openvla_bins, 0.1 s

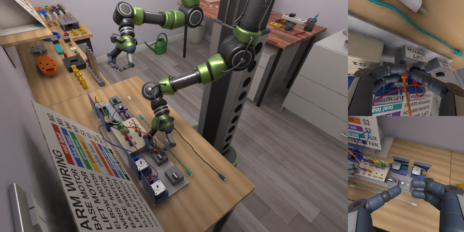R -246 -200 876, -40 89 21, -82 -45 35, 18, tips 0 -18 129, 12 17 131, -12 17 131. L -67 140 793, -21 97 12, 89 24 -39, 15, tips 0 18 129, 12 -8 127, -12 -19 131. Base. Camera 1502, 2 -72 -70

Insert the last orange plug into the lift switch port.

128 128 128 128 128 128 37 128 128 128 128 128 128 128 128 128 128 128 128 128 128 128 45 128 128 128 128 126 129 128 128 128 128 128 128
